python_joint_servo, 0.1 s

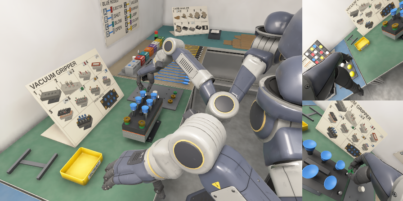R joints -61 64 71 103 -45 -82 -34, 527 -105 952, 0 0 -100, 100 7 0, 5, tips 15 37 124, 24 58 125, 6 56 125, -10 41 58, -21 41 52. L joints -74 -65 113 130 74 -87 14, 335 357 999, 0 0 -100, -100 0 0, 96, tips 15 12 123, 21 -106 124, 4 -106 125, -13 -107 122, -28 -104 102. Torso joints 556. Base. Camera 210 572 1411, 32 -75 -57, -92 -40 0
right.servo_j([-1.071, 1.111, 1.240, 1.795, -0.791, -1.426, -0.586])
right.gripper.move(0.005)
right.move_thumb(0.015, 0.037, 0.124)
right.move_index(0.024, 0.058, 0.125)
right.move_middle(0.006, 0.056, 0.125)
right.move_ring(-0.010, 0.041, 0.058)
right.move_little(-0.021, 0.041, 0.052)
left.servo_j([-1.285, -1.133, 1.976, 2.276, 1.286, -1.526, 0.248])
left.gripper.move(0.096)
left.move_thumb(0.015, 0.012, 0.123)
left.move_index(0.021, -0.106, 0.124)
left.move_middle(0.004, -0.106, 0.125)
left.move_ring(-0.013, -0.107, 0.122)
left.move_little(-0.028, -0.104, 0.102)
torso.move(0.556)
base.move(0.000, 0.000, 0.000)

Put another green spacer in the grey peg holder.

right.servo_j([-1.062, 1.112, 1.241, 1.799, -0.786, -1.433, -0.598])
right.gripper.move(0.000)
right.move_thumb(0.016, 0.044, 0.122)
right.move_index(0.023, 0.056, 0.125)
right.move_middle(0.006, 0.053, 0.124)
right.move_ring(-0.010, 0.042, 0.058)
right.move_little(-0.021, 0.040, 0.053)
